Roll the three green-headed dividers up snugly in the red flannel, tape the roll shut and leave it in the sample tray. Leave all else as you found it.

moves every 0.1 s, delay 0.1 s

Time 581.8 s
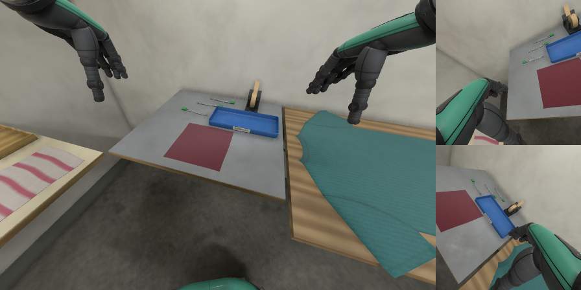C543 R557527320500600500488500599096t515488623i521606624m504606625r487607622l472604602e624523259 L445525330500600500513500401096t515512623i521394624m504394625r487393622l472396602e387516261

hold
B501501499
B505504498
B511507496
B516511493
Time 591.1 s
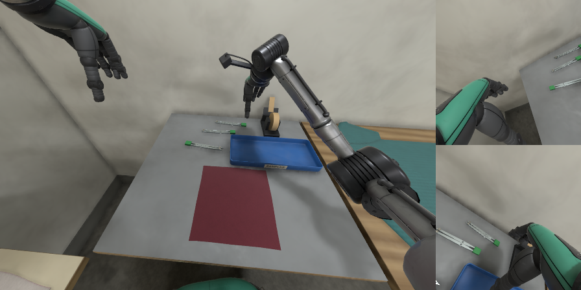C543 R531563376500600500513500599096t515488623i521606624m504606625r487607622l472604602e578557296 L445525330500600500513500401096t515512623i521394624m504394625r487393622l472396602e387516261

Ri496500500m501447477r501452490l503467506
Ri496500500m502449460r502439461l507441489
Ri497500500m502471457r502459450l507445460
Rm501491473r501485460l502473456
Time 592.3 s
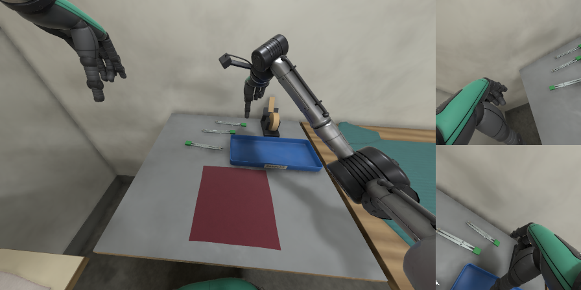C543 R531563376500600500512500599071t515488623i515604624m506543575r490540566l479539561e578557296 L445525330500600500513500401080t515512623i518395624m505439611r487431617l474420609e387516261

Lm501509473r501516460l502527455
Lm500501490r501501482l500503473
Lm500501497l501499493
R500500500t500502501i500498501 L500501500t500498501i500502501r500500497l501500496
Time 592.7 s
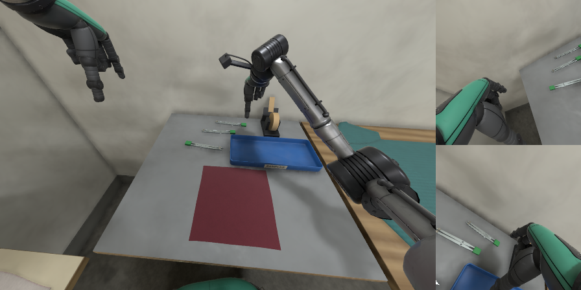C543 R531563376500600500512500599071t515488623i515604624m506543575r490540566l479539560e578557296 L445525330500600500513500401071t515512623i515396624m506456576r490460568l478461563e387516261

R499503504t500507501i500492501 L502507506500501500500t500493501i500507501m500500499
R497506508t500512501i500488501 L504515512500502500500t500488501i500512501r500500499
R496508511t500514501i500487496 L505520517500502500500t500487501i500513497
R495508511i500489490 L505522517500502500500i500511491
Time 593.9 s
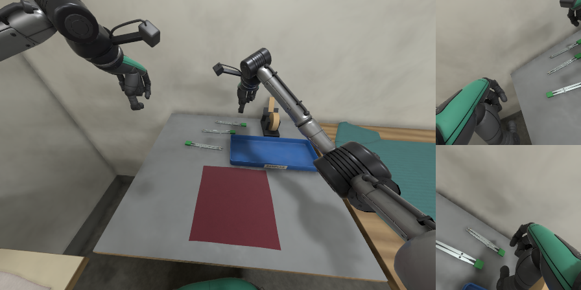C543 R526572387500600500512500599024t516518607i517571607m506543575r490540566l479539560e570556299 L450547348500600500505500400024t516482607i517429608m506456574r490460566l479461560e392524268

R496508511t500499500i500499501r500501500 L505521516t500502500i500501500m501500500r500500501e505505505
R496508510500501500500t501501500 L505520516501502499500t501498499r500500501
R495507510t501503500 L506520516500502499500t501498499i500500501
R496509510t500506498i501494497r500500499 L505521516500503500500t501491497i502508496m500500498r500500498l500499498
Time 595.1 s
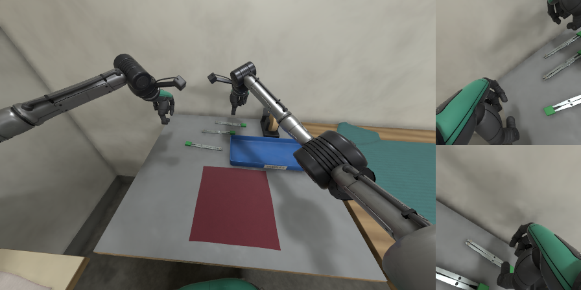C543 R522583401500600499513501599018t517523607i517570607m506543575r490540566l478539559e558551302 L457573369500600499495499400017t517476606i517430608m506456574r490460566l478461560e403535278

R500512509 L506520517501502500500
R500511508 L505519516500502500500
R500506505 L503512510500502500500
L501505503
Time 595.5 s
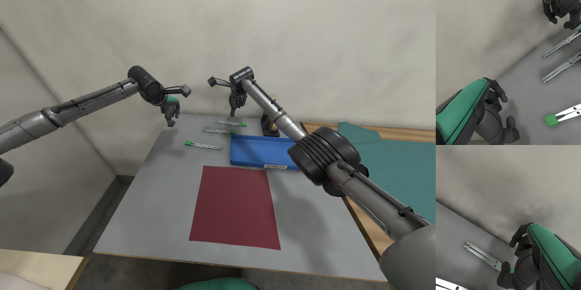C543 R522587404500600499513501599018t517523607i517570607m506543575r490540566l478539559e554549303 L459581376500600499492499400017t517476606i517430608m506456574r490460566l478461560e408537281

hold
hold
hold
hold
R501514498500501500500
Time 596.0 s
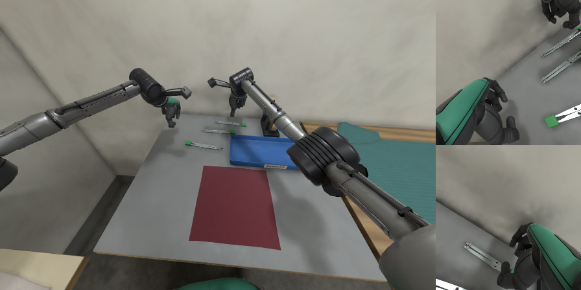C543 R522588404500600500513500599018t517523607i517570607m506543575r490540566l478539559e554549303 L459582376500600500491500400017t517476606i517430608m506456574r490460566l478461560e409537282

R502527497500502500500
R502535496500502500500
R502531497500502501500
R501520497
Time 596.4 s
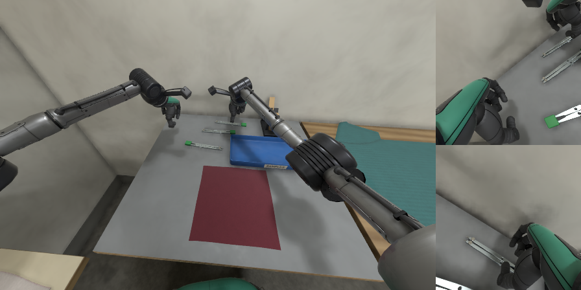C543 R522599403500600500515500599018t517523607i517570607m506543575r490540566l478539559e554555301 L459582376500600500491500400017t517476606i517430608m506456574r490460566l478461560e409537282

hold
hold
hold
R501500500
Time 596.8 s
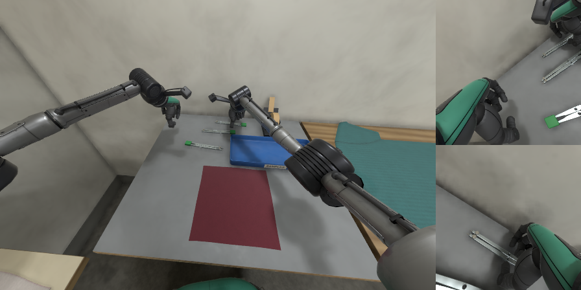C543 R523602403500600500516501599018t517523607i517570607m506543575r490540566l478539559e554555301 L459581376500600500491500400017t517476606i517430608m506456574r490460566l478461560e409537282

R501502500
R500503500
R499503500
R500503500
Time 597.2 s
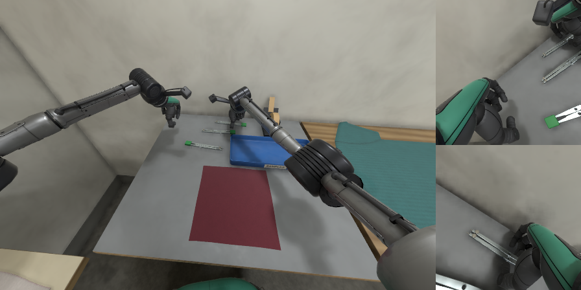C543 R523603403500600499516501599018t517523607i517570607m506543575r490540566l478539559e554556300 L459582376500600500491500400017t517476606i517430608m506456574r490460566l478461560e409537282

R500503500
R500504499
R500504499
R500499500
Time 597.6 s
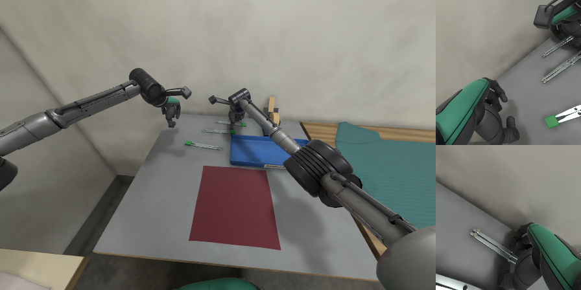C543 R523604403500600500516500599018t517524606i517570607m506543575r490540566l478539559e554556300 L459581376500600500491500400017t517476606i517430608m506456574r490460566l478461560e409537282

R500499500
hold
hold
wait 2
Rt500502500i500499501
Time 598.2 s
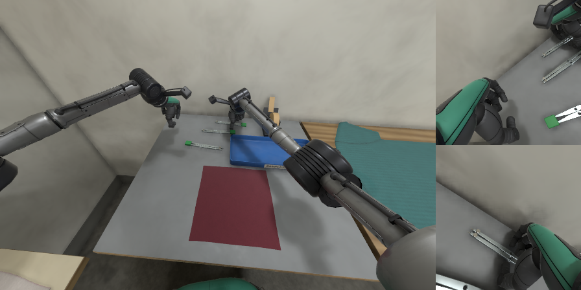C543 R523604403500600499516501599018t517523607i517570607m506543575r490540566l478539559e554556300 L459582376500600500491500400017t517476606i517430608m506456574r490460566l478461560e409537282

Rt500505500i500495501
Ri500495500
Ri501495500
Ri501495500
Rt501502500i501495500
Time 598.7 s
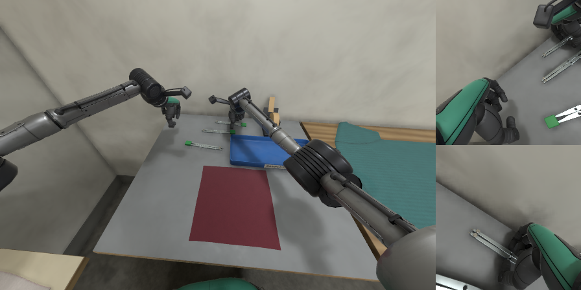C543 R523604403500600500516501599011t517528607i518565608m506543575r490540566l478539559e554556300 L459582376500600500491500400017t517476606i517430608m506456574r490460566l478461560e409537282

Rt500502500i500495500
Rt500503500i500495500
Rt500500499i500499499
Rt501503498i501497498m500500498r500501499
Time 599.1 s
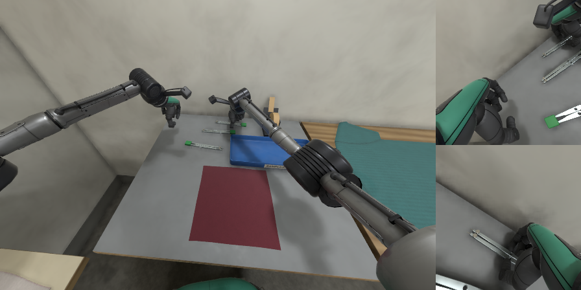C543 R523604403500600500516501599007t517530607i518560608m506543575r490540566l478539559e554556300 L459582376500600500491500400017t517476606i517430608m506456574r490460566l478461560e409537282

R500501499t501506497i501494497m500500497r500500497l501500497
Rt500507497i501493497m500500497
Rt500506497i501493496m500500497r500500497l501501497
R501501500m500500497r500500497l501501497
Rm500500497r500500497
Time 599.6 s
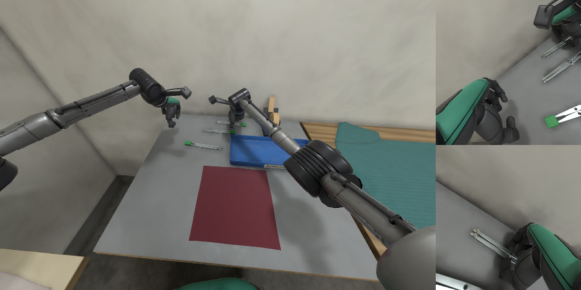C543 R523604403500600500516500599006t518531606i518560608m506543570r490540562l479539556e554556300 L459582376500600500491500400017t517476606i517430608m506456574r490460566l478461560e409537282

Rm500500497r500500497l500500498
Rm500500497r500500497l500500498
R500501500
Rm500500497r500501498l500501498
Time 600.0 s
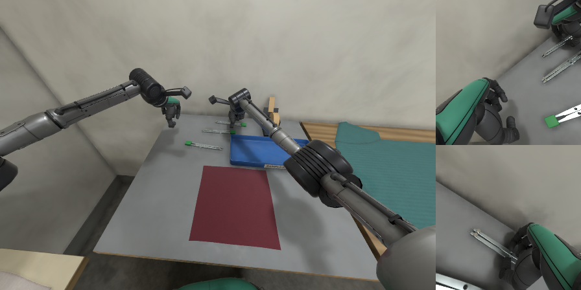C543 R523604403500600500516500599005t518532606i518561608m506543566r490540559l479540553e554556300 L459582376500600500491500400017t517476606i517430608m506456574r490460566l478461560e409537282

hold
R500494500
R500486500t500505497m500501499r499501499l500501499
R500475500
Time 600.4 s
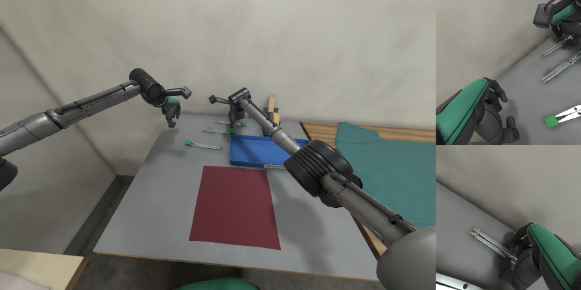C543 R523602402500600499516501599006t518532606i518561608m506544564r490541557l478541551e554555300 L459582376500600500491500400017t517476606i517430608m506456574r490460566l478461560e409537282

R501468499
R505467493m500501499r500502499
R512472484
R521482472500499500500
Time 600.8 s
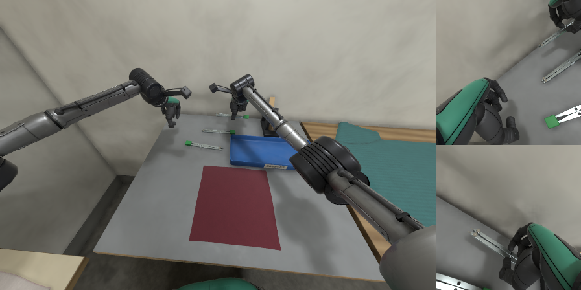C543 R525590400500600500516500599006t518532606i518561608m506545563r490543556l478542551e560555300 L459582376500600500491500400017t517476606i517430608m506456574r490460566l478461560e409537282

R528489463500498500500
R531493457
R532493455499498500500e547517476 L501499500
R532494455e546511474 L511501502
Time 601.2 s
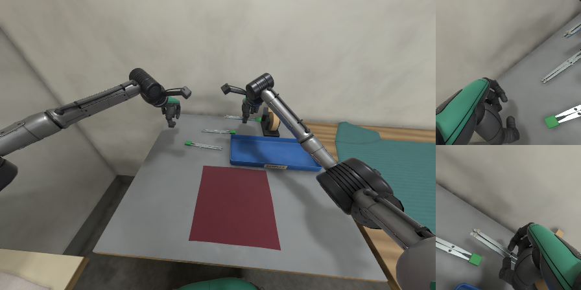C543 R535586386500600501515499599006t518532606i518561608m506545563r490543556l478542551e574563294 L459582376500600500491500400017t517476606i517430608m506456574r490460566l478461560e409537282

R532494456498498500500 L526503506500499500500
R532494456498497500500 L535504508
R532495456 L537504509
R532494456499498500500 L536504509501499500500
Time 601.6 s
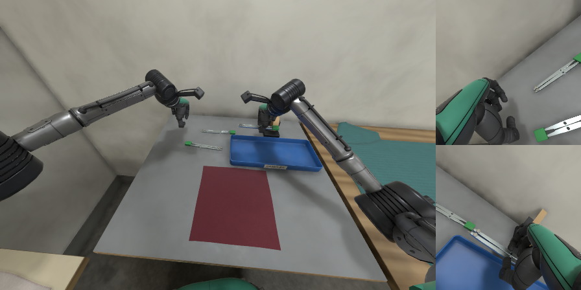C543 R550583365500600501511499599006t518532606i518561608m506545563r490543556l478542551e596568279 L471583379500600499492499400017t517476606i517430608m506456574r490460566l478461560e419538287

R531494457499498500500 L536504508
R521496470 L535504508500499500500
R509498487 L535504509500499500500
R502500498 L535504510
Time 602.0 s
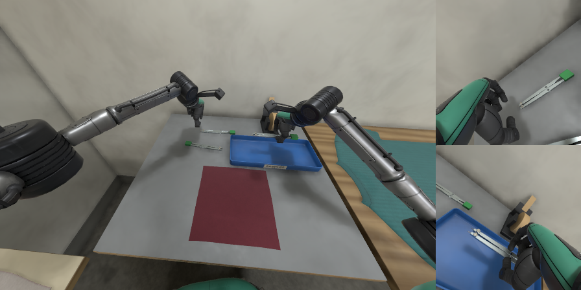C543 R558581353500600501509499600006t518532606i518561608m506545563r490543556l478542551e607566269 L484585383500600499493499400017t517476606i517430608m506456574r490460566l478461560e430539290

L535505510501498500500
L536504509
L536503508
L525501505
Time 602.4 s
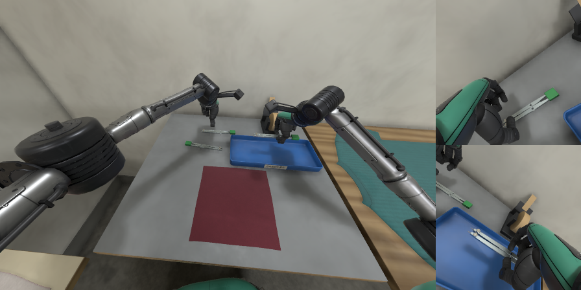C543 R558581353500600500509500600006t518532606i518561608m506545563r490543556l478542551e607566269 L501587387500600499495499400017t517476606i517430608m506456574r490460566l478461560e453538291

hold
L500500501
hold
hold
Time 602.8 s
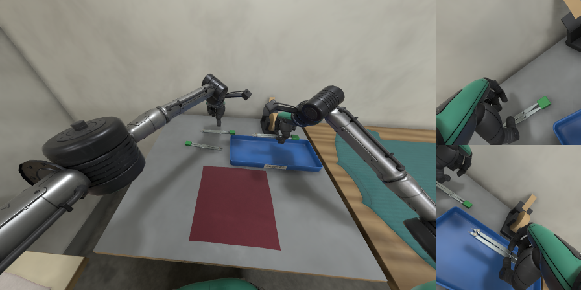C543 R558581353500600500509500600006t518532606i518561608m506545563r490543556l478542551e607566269 L504587388500600500495500400017t517476606i517430608m506456574r490460566l478461560e458537291

L499514499
L498527499500499500500
L497535499
L498531499
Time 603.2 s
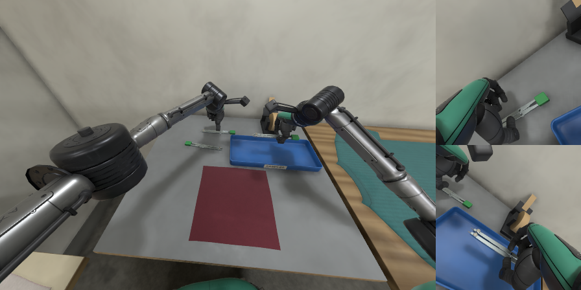C543 R558582353500600500509500600006t518532606i518561608m506545563r490543556l478542551e607566269 L503597388500600500496500400017t517476606i517430608m506456574r490460566l478461560e458541290

L499520499
hold
L500500500
hold
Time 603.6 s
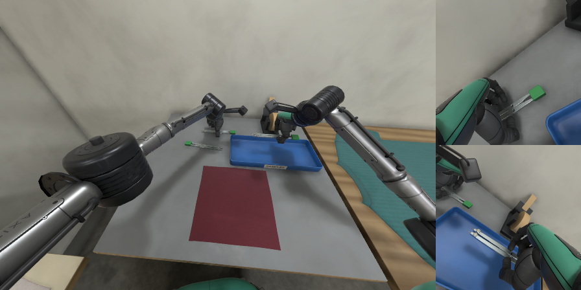C543 R558581353500600500509500600006t518532606i518561608m506545563r490543556l478542551e607566269 L503602388500600500496500400017t517476606i517430608m506456574r490460566l478461560e460544290

hold
L500500500
L500502499
L500503499
L500504500
L500504500
